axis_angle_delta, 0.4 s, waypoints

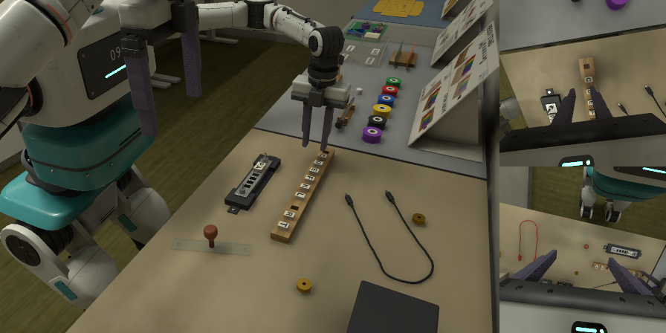R 347 -137 329, 0 0 -100, 0 100 0, 128. L 505 246 74, -1 0 -100, 100 -7 -1, 36. Base. Camera 661 -628 613, -29 77 -57, 94 35 0

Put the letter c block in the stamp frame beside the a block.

right position: 0.0 0.0 0.0
left position: 1.8 1.5 -2.9; rotation: 0.43 -0.90 0.00 0.4
